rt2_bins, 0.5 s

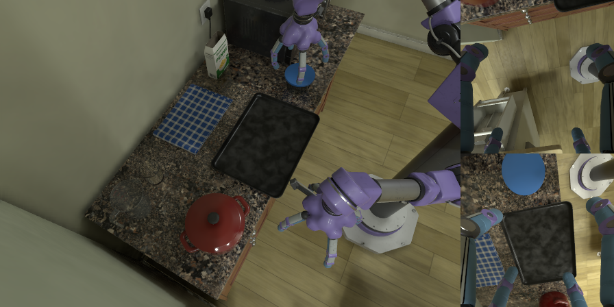R 454 -517 1218, 0 0 -100, 44 90 0, 150, tips 0 -86 183, 109 0 179, 0 84 183, -66 0 185. L 729 -14 1148, 0 0 -100, -44 -90 0, 195, tips 0 110 179, 110 0 179, 0 -110 179, -110 0 179. Camera 1019 75 2029, -19 -43 -88, -86 51 -6

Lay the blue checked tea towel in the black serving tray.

0 128 128 128 128 128 128 100 128 141 125 128 128 128 128 120 126 154 128 120 128 128 128 128 128 128 0 128 128 128 128 128 128 128 128 128 128 128 128
